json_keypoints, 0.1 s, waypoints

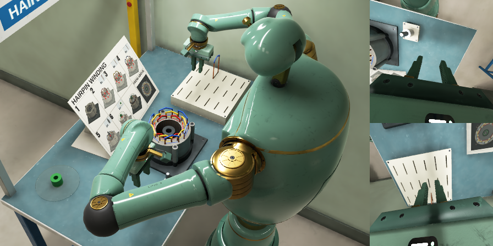R 438 -369 191, 0 0 -100, 100 6 0, 18. L 329 207 221, -1 0 -100, 0 100 0, 44. Base. Camera -148 823 1334, 31 -59 -74, -87 -49 2
{"right": {"points": [437.6, -369.1, 310.8, 418.8, -370.3, 190.8, 457.2, -367.9, 190.9]}, "left": {"points": [329.6, 207.3, 341.2, 328.7, 238.9, 221.1, 328.7, 175.0, 221.3]}, "base": [0.0, 0.0, 0.000]}

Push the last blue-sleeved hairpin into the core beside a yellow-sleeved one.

{"right": {"points": [428.6, -445.2, 309.6, 409.5, -447.6, 189.6, 447.8, -444.4, 189.6]}, "left": {"points": [328.9, 206.9, 342.1, 328.8, 238.8, 222.1, 328.8, 174.9, 222.1]}, "base": [0.0, 0.1, 0.000]}
